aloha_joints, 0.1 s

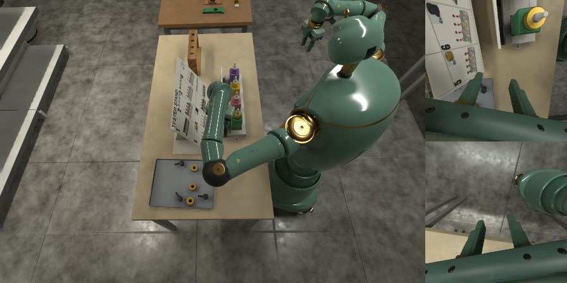R joints 95 74 -71 131 -126 128 -58, 361 -314 223, 0 0 -100, -94 35 0, 40. L joints 110 79 -90 131 140 -119 29, 355 331 211, 0 -1 -100, -90 -43 0, 48. Torso joints 305. Base. Camera -18 704 1071, 34 -30 -89, -70 -71 -3
[1.913, 1.376, -1.568, 2.292, 2.435, -2.079, 0.501, 0.44, 1.653, 1.295, -1.242, 2.279, -2.203, 2.233, -1.012, 0.36, 0.305, 0.000, 0.000, 0.000]

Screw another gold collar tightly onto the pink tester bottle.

[1.875, 1.538, -1.573, 2.310, 2.378, -2.064, 0.468, 0.44, 1.653, 1.295, -1.242, 2.279, -2.204, 2.234, -1.012, 0.36, 0.305, 0.000, 0.000, 0.000]
